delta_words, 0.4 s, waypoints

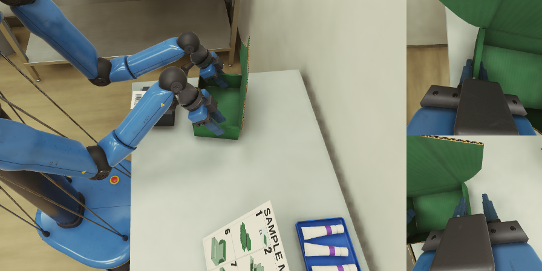R 52 828 537, 58 81 -10, -10 -5 -99, 37. L 81 920 788, 57 82 -4, -11 2 -99, 13. Base. Camera 1827, 0 86 52, 100 0 0

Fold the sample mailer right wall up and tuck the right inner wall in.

R right 2 up 11 near 52 tipnear 3 ccw 1 tipright 1 close 6 L left 17 down 2 away 8 tipaway 1 ccw 6 close 13 B500500500
